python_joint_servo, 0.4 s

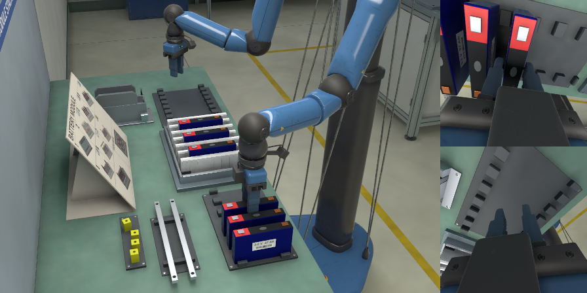R joints 48 5 106 0 -111 18, 333 -499 118, 0 0 -100, -92 -40 0, 28. L joints 7 23 75 0 -98 -27, 571 273 85, 0 0 -100, -35 -94 0, 33. Torso joints 832. Base. Camera 1218 1067 895, -48 -70 -53, -82 57 0
right.servo_j([0.840, 0.090, 1.842, -0.002, -1.933, 0.321])
right.gripper.move(0.028)
left.servo_j([0.118, 0.396, 1.315, 0.002, -1.709, -0.471])
left.gripper.move(0.033)
torso.move(0.832)
base.move(0.000, 0.000, 0.000)

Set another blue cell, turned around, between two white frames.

left.servo_j([0.118, 0.395, 1.293, 0.002, -1.684, -0.470])
